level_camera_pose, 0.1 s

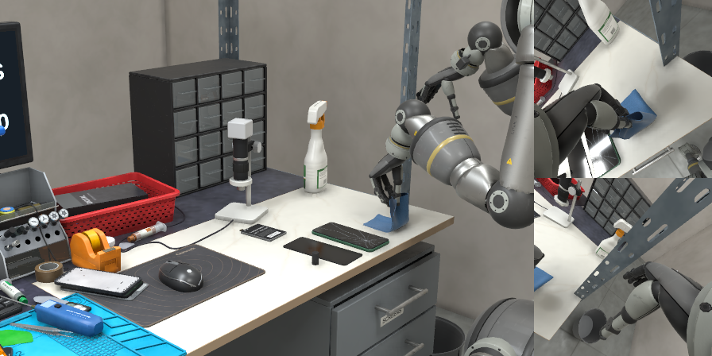R 396 361 1677, 0 100 0, -74 0 68, 81, tips 13 -10 103, 18 89 104, 3 90 105, -11 90 102, -24 88 86. L 282 530 1535, 22 96 -19, 71 -29 -64, 0, tips 11 -34 106, 17 -43 106, 3 -41 107, -10 -38 102, -23 -40 92. Camera 1344, 0 30 95, 100 0 0
R599590669500600500426500568081t500500500i500500500m500500500r500500500l500500500 L570632634522596481571471436000t500500500i500500500m500500500r500500500l500500500

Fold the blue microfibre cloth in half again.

L568633636532590471567457439000t503481493i499512496m501507497
